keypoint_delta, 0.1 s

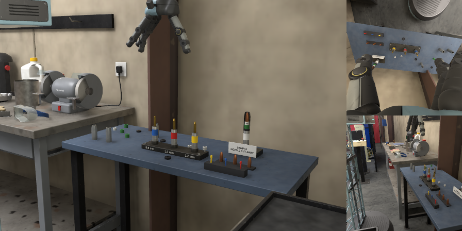R -36 28 1317, 0 100 0, -88 0 48, 152, tips 0 -93 176, 30 122 159, 0 90 178, -30 122 159. Camera 449, 0 20 98, 100 0 0

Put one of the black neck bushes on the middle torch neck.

R500501500t500500500i500503497m500500500r500503497
